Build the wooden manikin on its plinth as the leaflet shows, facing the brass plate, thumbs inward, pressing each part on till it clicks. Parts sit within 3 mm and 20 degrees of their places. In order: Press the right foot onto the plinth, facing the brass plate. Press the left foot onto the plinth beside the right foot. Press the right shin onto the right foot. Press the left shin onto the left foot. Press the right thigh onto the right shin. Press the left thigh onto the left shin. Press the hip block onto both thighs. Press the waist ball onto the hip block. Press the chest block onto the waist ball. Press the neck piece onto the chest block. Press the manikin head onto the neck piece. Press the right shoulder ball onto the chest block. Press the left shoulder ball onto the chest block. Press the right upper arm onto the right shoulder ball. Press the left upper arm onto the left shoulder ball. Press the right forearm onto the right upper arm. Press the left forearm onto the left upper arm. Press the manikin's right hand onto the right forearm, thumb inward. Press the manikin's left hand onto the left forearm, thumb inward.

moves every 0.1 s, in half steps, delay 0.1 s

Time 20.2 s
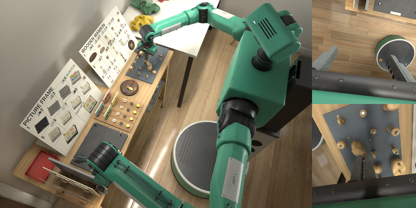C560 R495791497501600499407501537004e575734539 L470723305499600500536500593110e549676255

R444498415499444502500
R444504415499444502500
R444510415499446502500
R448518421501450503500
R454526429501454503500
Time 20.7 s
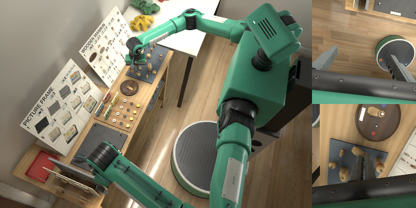C560 R479792473501600500401501485004e556733522 L470723305499600500536500593110e549676255

R471530453499462502500
R487528478500472500500
R496516494499486502500
hold
R504500501
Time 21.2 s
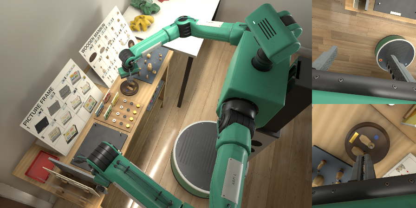C560 R473799464501600500409501459004e551734515 L470723305499600500536500593110e549676255

hold
hold
R502502501
R504506501498502499500
R504508500
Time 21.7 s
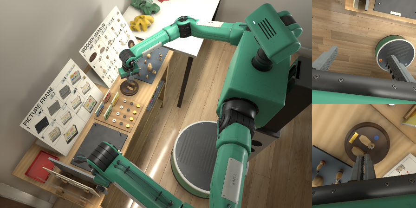C560 R473800464500600500409500460004e551735515 L470723305499600500536500593110e549676255

R502508501500502500500
R502508501
R504508500
R504508500
R502508501
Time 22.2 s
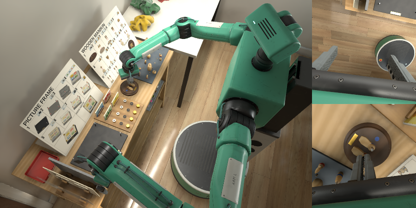C560 R473802464500600500408500461004e551736514 L470723305499600500536500593110e549676255

R502508501
R502508501
R502508501
R502500501
hold
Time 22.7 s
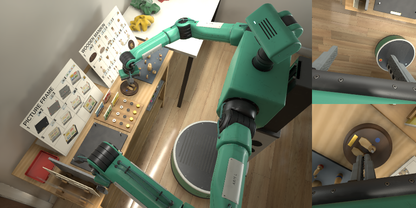C560 R473803463500600500408500461004e551737514 L470723305499600500536500593110e549676255

hold
hold
hold
hold
R502498501500500500514
R502500501500500500509
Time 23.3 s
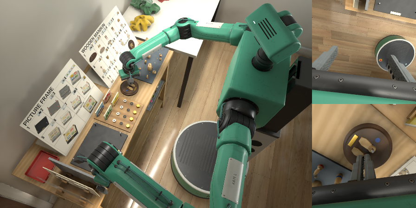C560 R473803463501600500408501461005e551737514 L470723305499600500536500593110e549676255

R501498503
R503484510499508502500
R504462523499520504517
R508450548499532502500
R511448579500544500500
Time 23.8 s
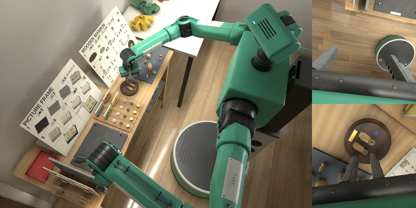C560 R473797469499600500403499474030e554734518 L470723305499600500536500593110e549676255

R513454597500550500500
R513460603500554500500
R512474600500554500500
R511490596500552500500
R510508576500546500500
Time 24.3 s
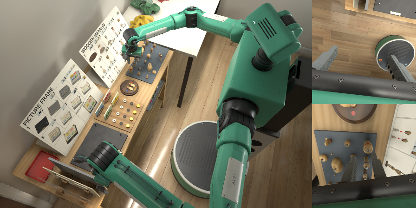C560 R476789494499600500402499520030e562731530 L470723305499600500536500593110e549676255

R507522543500534500500
R504522518500520500500
R502510505
hold
hold
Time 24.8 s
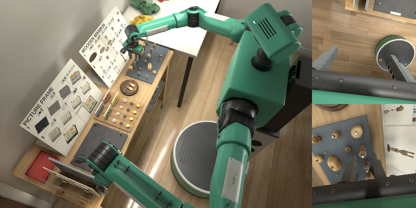C560 R477793502499600500409500541030e566733533 L470723305499600500536500593110e549676255

R504502500
R504518500500502500500
R503534497
R503544497
R503542499
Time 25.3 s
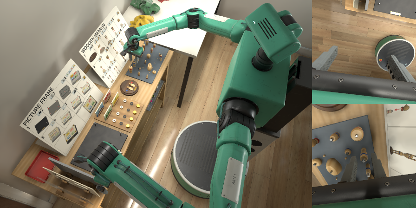C560 R477798502499600500409500542030e566734532 L470723305499600500536500593110e549676255

R502526501
R501508503500500500500
hold
hold
R503498499500500500470
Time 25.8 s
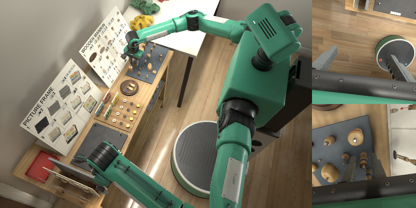C560 R477804502500600500409500542030e566737531 L470723305499600500536500593110e549676255

hold
hold
hold
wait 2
R504474501
R503448499
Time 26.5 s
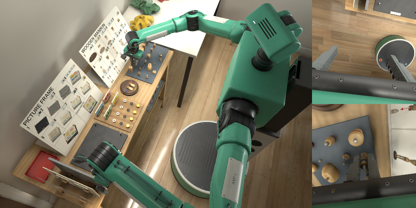C560 R477803501500600500409500542016e566737530 L470723305499600500536500593110e549676255

R499428487
R497420469498500499500
R493428444
R490446424
R489466410
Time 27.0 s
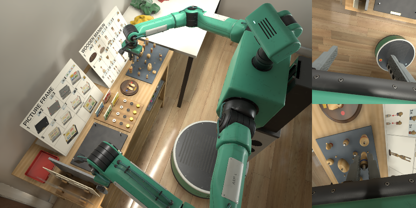C560 R475784492500600499409500542016e563730531 L470723305499600500536500593110e549676255

R488486406
R486502405
R486514405
R489528415
R492536429
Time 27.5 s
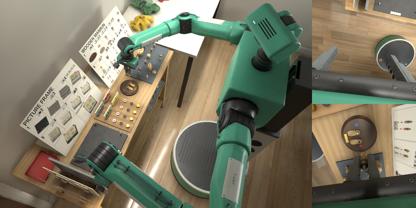C560 R471785464500600499409501542016e550732515 L470723305499600500536500593110e549676255

R495538456499498502500
R498532482
R502518494
hold
hold
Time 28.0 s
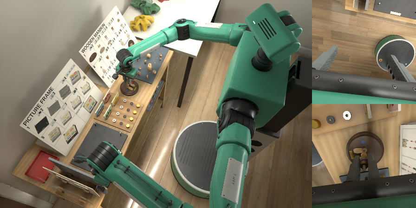C560 R470792457500600499409500541016e548735510 L470723305499600500536500593110e549676255

hold
R501500503
R501504503501500498500
R501508503
R502510501
R502508501
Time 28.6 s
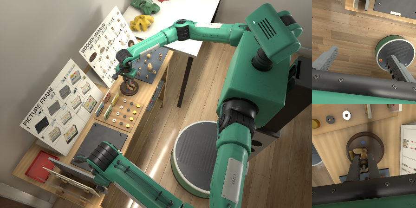C560 R470793457501600500409501541016e548736509 L470723305499600500536500593110e549676255

R502508501
R502508501
R502508501
R502508501
R502508501
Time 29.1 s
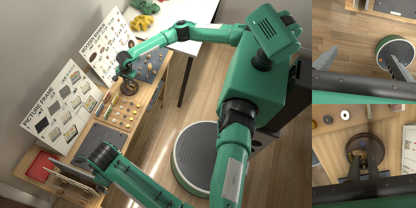C560 R470796457501600500409501541016e548737508 L470723305499600500536500593110e549676255

R502508501
hold
R502500501
R502500501500500500500
hold
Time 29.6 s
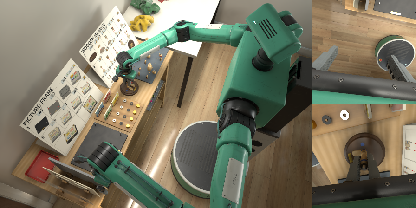C560 R470797457501600500409501541016e548737508 L470723305499600500536500593110e549676255

hold
hold
hold
R502500501500500500515
R502500501500500500509
R502496501
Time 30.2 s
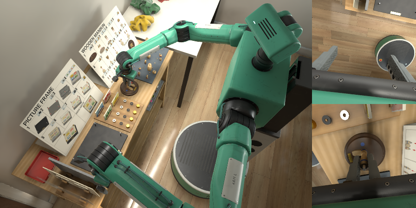C560 R470797457501600500409501541029e548737508 L470723305499600500536500593110e549676255

R504476501499500502500
R504452501499500502506
R506434517
R512430537
R519442563
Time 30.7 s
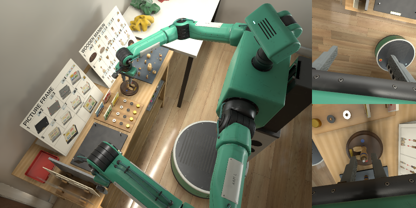C560 R470786460500600500409500541031e549732513 L470723305499600500536500593110e549676255

R526462584
R528478596
R529488599
R530498597
R529504599
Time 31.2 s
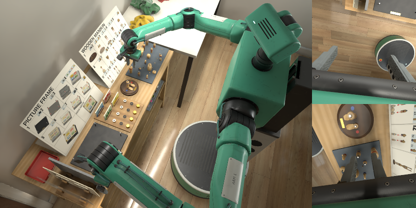C560 R476779481500600500409500541031e558729527 L470723305499600500536500593110e549676255

R527508598
R529512599
R529516599
R528518596
R529522599
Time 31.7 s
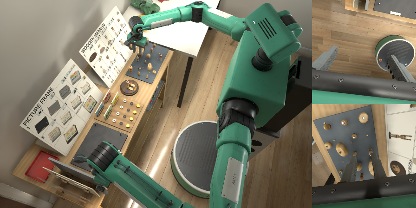C560 R484782511500600499409500541031e575728542 L470723305499600500536500593110e549676255

R528524596
R528528592
R524530584500502500500
R518528560
R512526537
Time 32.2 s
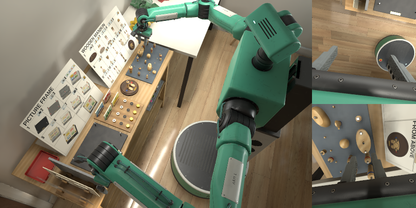C560 R491790536500600499409500542031e585729547 L470723305499600500536500593110e549676255

R507518515
hold
hold
R502516501
R502536501500498500500
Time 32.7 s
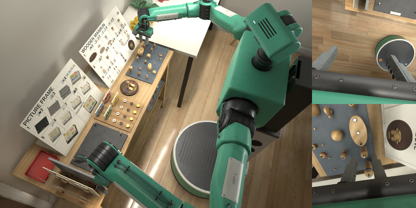C560 R492794539500600499409500542031e585731547 L470723305499600500536500593110e549676255

R500544500
R500538500499500502500
R503526499
R503508499
hold
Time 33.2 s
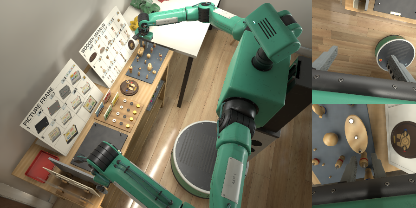C560 R492803539500600499409500541031e585734545 L470723305499600500536500593110e549676255

R502498501500500500469
hold
hold
hold
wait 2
R502476501
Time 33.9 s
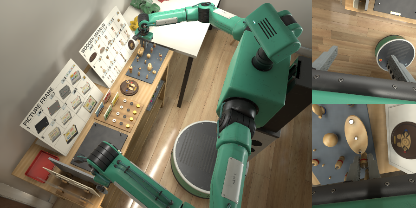C560 R492803539500600499409500541016e585734545 L470723305499600500536500593110e549676255

R503450499
R500434494501500498500
R498432482
R491440456500500500500
R484452428
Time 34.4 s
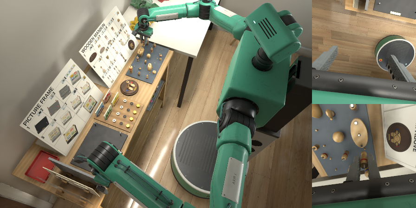C560 R491791537500600500409500541016e584729547 L470723305499600500536500593110e549676255

R479468413
R477480406
R477488402
R478492404
R479498407e452502463
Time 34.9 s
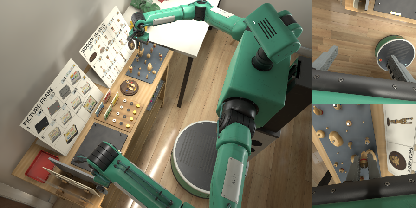C560 R484782510500600500409500541016e572729539 L470723305499600500536500593110e549676255

R478500404
R476502404
R478508404
R478514404
R479518409
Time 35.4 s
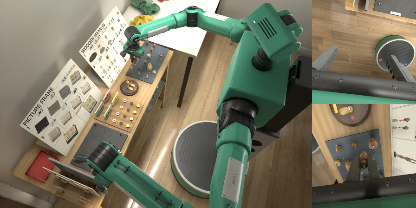C560 R478783486501600500409501541016e562731529 L470723305499600500536500593110e549676255

R481524414
R483530425
R490530452
R498528478
R500516494
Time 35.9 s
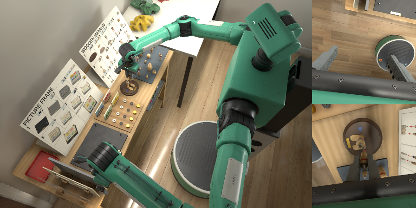C560 R473791464501600500409501541016e552735515 L470723305499600500536500593110e549676255

hold
hold
hold
R502498501
R502502501
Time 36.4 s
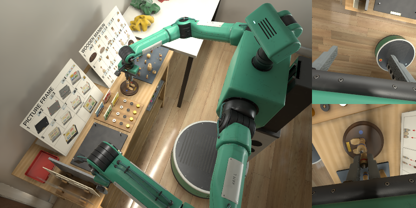C560 R473793463500600499409501541016e552736514 L470723305499600500536500593110e549676255

R502504501
R502506501
R504508501
R504510501
R502510501
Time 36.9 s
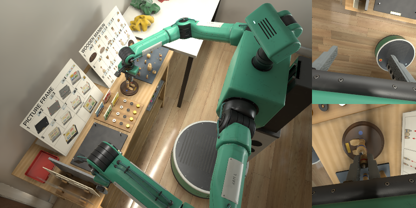C560 R473796464500600500409501541016e552737514 L470723305499600500536500593110e549676255

R502510501
R502508501
R502508501
R502510501
R502500501
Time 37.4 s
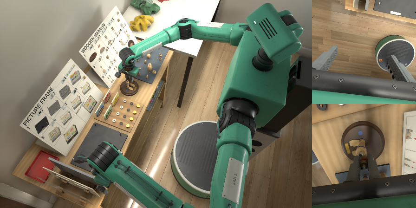C560 R473797464500600500409500541016e552738514 L470723305499600500536500593110e548676255

hold
hold
hold
hold
hold
R502500501500500500515
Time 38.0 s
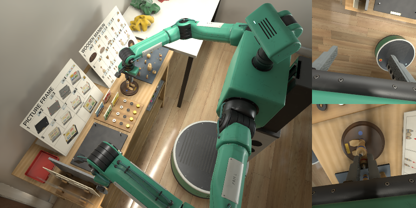C560 R473797464500600500409500541016e552738514 L470723305499600500536500593110e549676255

R502500501500500500509
hold
hold
R503494499
R502474501499500502500
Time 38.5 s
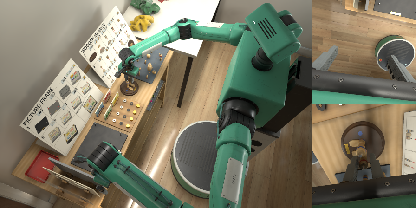C560 R472797464500600500409501541025e552738514 L470723305499600500536500593110e549676255

R502452505499500502511
R509442527
R517446551
R523458575
R527472593
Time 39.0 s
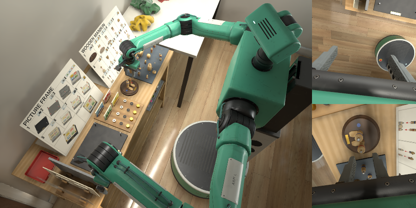C560 R474786469500600500409500541036e554733520 L470723305499600500536500593110e549676255

R531484601
R532490604
R531496601
R531500601
R531504601
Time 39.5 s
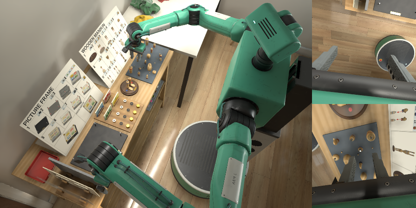C560 R482782499500600499409500541036e571729538 L470723305499600500536500593110e549676255

R530504603
R530506603
R531510601
R531514601
R531516601
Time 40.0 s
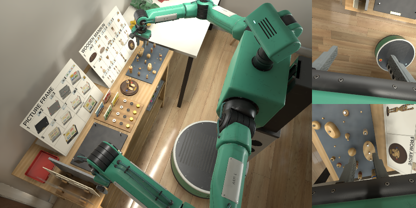C560 R490784528500600499409500541036e584728547 L470723305499600500536500593110e549676255

R529518594
R527520589
R519522563
R512522537
R506514517
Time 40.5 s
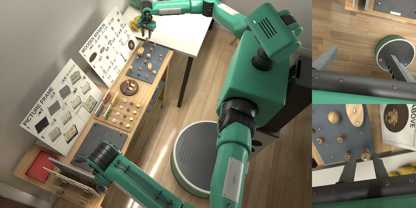C560 R496790550500600499409500541036e590728550 L470723305499600500536500593110e549676255

R504504506
hold
hold
R502518501
R500538500500502500500
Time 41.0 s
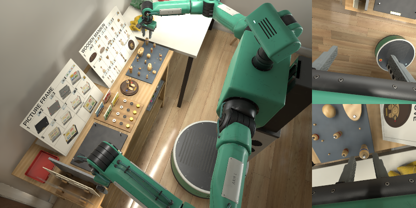C560 R497793551500600499409500541036e591729550 L470723305499600500536500593110e549676255

R501546498
R503544499
R502530501
R502510501
hold
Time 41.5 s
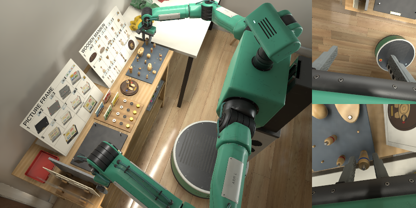C560 R497802551500600499409500542036e590733548 L470723305499600500536500593110e549676255

R503500499500500500464
hold
R502498501
hold
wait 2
R501474498
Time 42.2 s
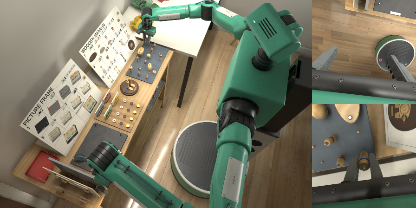C560 R497803551500600499409500542022e589733548 L470723305499600500536500593110e549676255

R499450491
R495436468
R487430444
R479436424
R477448414
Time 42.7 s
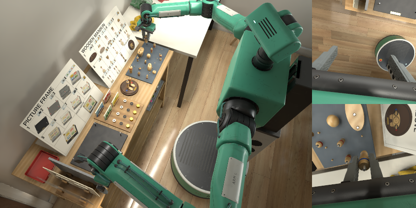C560 R495790544500600500409500542022e589729549 L470723305499600500536500593110e549676255

R476460410
R476464410e456490479
R475470407
R476474405
R476478405500498500500
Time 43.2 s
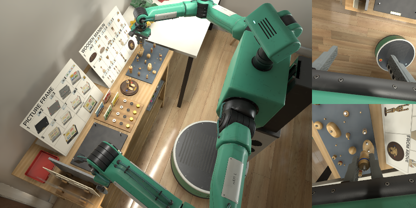C560 R487778517500600500409500542022e576726543 L470723305499600500536500593110e549676255

R474480403
R474484403
R476486405
R476488404
R474492405
